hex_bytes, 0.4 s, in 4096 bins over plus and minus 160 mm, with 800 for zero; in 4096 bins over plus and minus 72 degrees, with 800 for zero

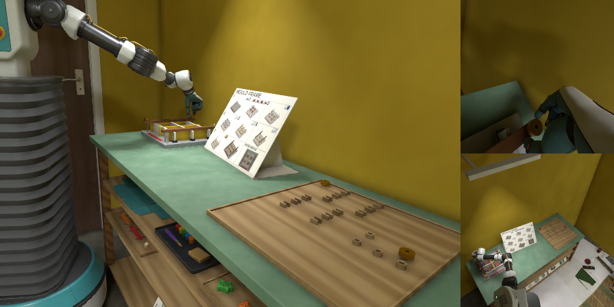R -198 252 1634, 0 100 -1, 39 0 92, 20, tips 15 22 124, 15 72 125, 6 43 74, -10 41 66, -21 39 59. Base. Camera 1126, 1 27 96, 100 -5 0

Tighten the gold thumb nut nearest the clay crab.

7F380880A8047FD56BC9B800800800800800800800800800800800800800800800800800800
